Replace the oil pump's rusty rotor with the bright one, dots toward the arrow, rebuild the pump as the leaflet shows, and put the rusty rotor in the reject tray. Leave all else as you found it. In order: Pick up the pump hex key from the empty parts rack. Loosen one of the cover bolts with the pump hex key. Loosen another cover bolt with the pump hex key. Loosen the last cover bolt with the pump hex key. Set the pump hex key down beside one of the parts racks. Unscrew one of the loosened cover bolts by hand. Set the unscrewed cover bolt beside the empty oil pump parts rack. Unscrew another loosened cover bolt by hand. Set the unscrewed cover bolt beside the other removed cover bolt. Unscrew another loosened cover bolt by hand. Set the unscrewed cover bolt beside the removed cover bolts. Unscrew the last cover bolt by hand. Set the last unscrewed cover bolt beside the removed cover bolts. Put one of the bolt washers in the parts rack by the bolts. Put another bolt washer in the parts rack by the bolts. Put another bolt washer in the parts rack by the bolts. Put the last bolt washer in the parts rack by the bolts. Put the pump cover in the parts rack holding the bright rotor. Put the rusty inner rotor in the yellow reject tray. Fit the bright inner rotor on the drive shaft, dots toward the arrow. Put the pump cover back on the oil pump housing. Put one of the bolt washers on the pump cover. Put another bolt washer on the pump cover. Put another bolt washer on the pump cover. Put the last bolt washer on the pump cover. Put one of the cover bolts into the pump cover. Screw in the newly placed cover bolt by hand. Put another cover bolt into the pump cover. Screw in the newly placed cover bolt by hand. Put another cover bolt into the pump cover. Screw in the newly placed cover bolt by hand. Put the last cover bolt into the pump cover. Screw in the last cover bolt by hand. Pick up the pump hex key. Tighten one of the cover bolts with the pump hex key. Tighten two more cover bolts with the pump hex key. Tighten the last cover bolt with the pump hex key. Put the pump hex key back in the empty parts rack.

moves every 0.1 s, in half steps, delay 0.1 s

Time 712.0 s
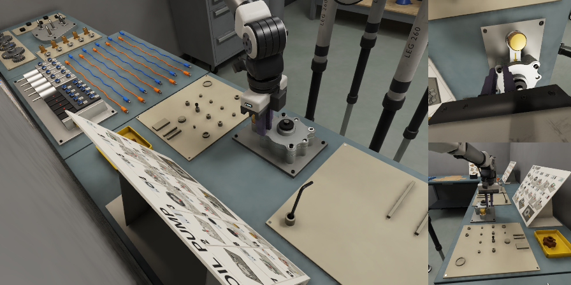C545 R516619375500600500564500577016e494536459

R498500498498432500500
R500500500500410500500
R500500500500398500500
R500500500500394500500
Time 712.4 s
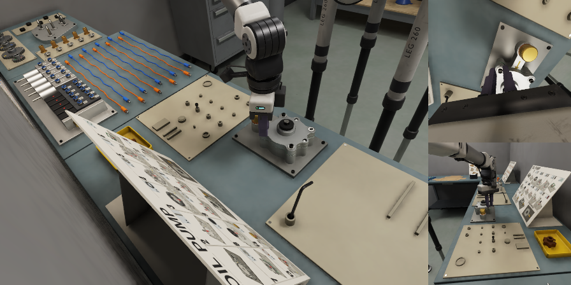C545 R516619375501600500514500599016e494539460

R500500500500394500500
R500498500500394500500
R500498500500392500500
R500500500500392500500
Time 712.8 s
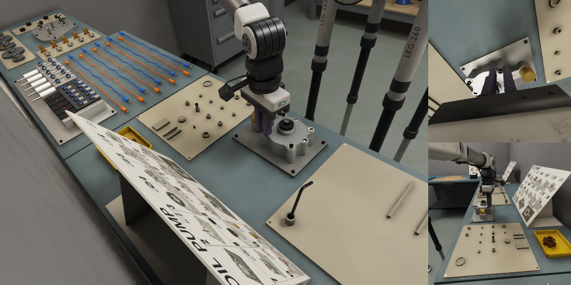C545 R516618375501600500438500579016e493543460

R500500500500394500500e496524504
R500500500500394500500
R500502502500394500500
R500500500500394500500
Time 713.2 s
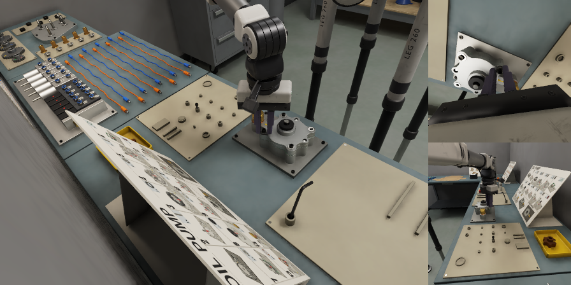C545 R516618375500600501400500510016e492547461

R500500500500394498500
R500500500500392498500
R500500500500392500500
R502500500500394500500
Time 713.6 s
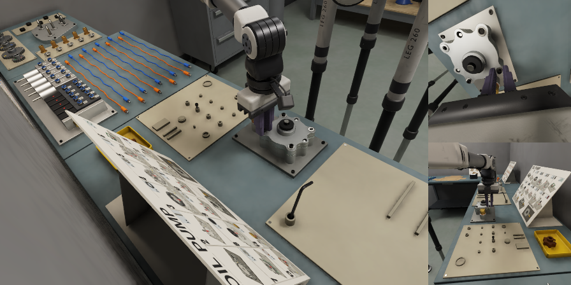C545 R516618375500600501424501435016e491550461

R502500500500394500500
R500500500500394500500
R498500500500394500500
R498500500500392498500
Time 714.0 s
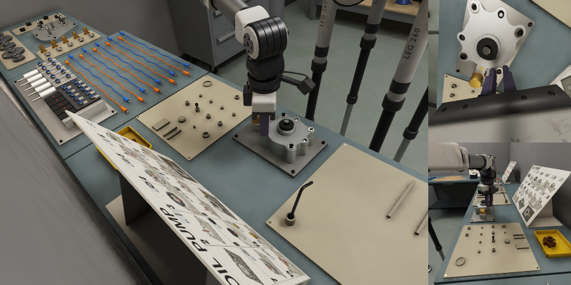C545 R516618375500600501494501400016e491552461

R500500500500392498500
R500500500500394500500
R500500500500394500500
R500500500500394500500
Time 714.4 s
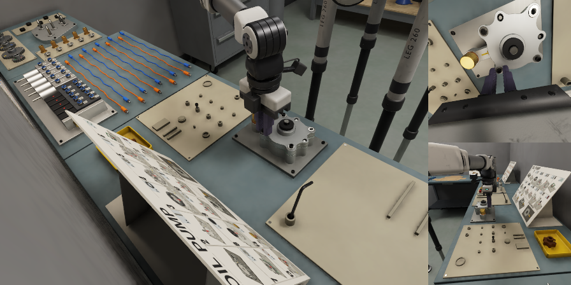C545 R516618375500600500568500427016e491555461

R500500500500406500500
R500500500500426500500
R500500500500452500500
hold
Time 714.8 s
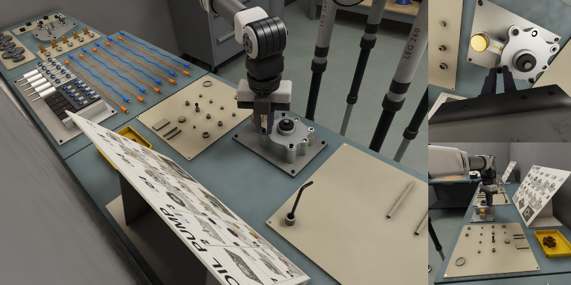C545 R516618375500600500598500481016e491556461

hold
R500500500500500500494
hold
hold
R500500500500500500496
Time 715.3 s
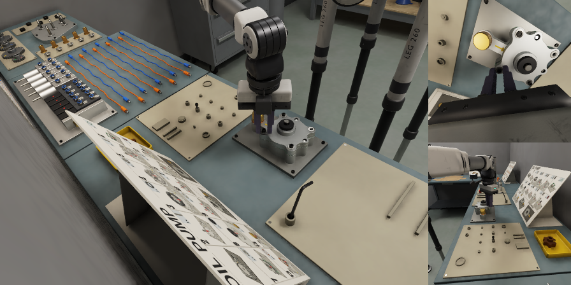C545 R516618375500600500599500486012e491556461

hold
R500500500500500500497
hold
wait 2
R500500500500516500500
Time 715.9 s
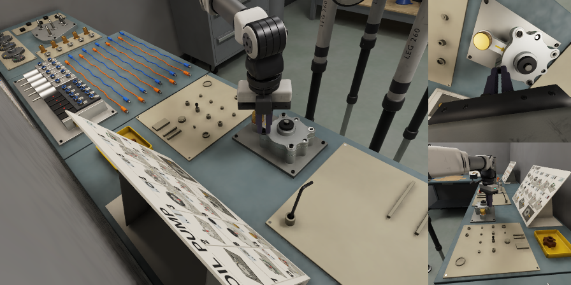C545 R516618375500600500599500486009e491556461

R500500500500540500500
R500500500500568500500
R500500498500590500500
R502500498500602500500
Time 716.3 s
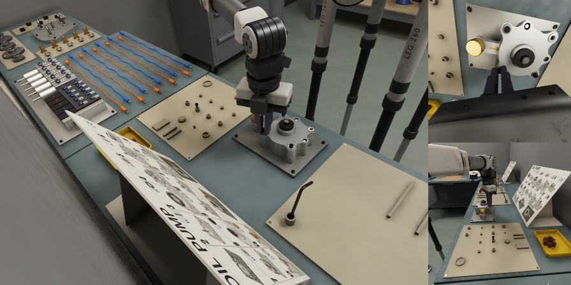C545 R516618375500600500587500450009e491555461

R502500498500606500500e500496498
R502500498500606500500
R502500498500606500500
R502500498500608500500
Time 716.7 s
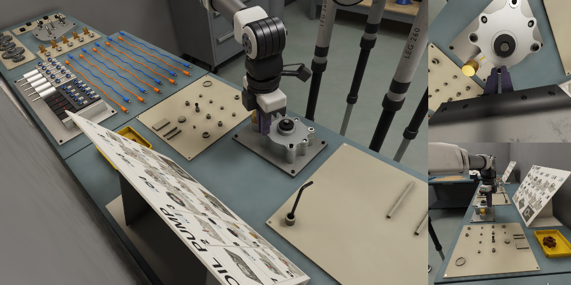C545 R516618375500600501525501403009e491554461

R502500498500608500500
R502500498498606500500e500494500
R502500496498606500500
R502500496500606500500
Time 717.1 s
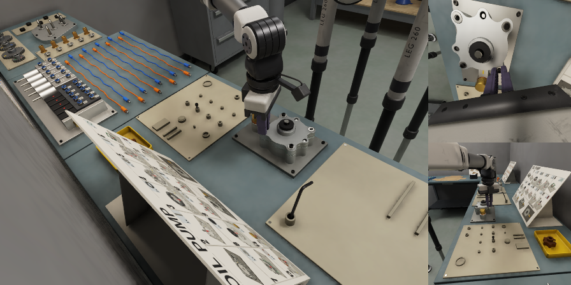C545 R516618375500600501448501415009e491551461

R502500496500606500500
R502500496498606500500
R500500496498606500500
R500500496498608500500
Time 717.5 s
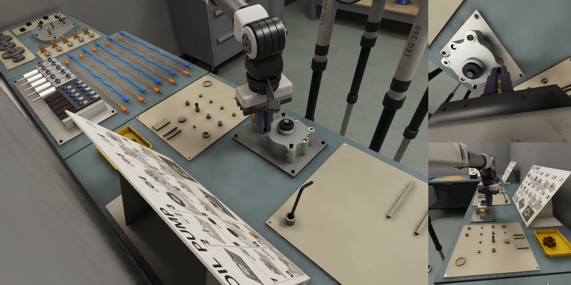C545 R516619375501600501402501478009e491548461

R500500496500608502500
R500500496500606502500
R500500496498606500500
R500500496498606500500
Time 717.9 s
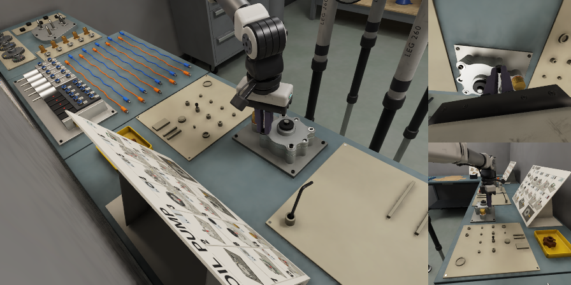C545 R516619375501600501417500556009e492545460

R500500496498608502500e504490498
R500500496500608502500
R500500496500606500500
R498500496498606500500
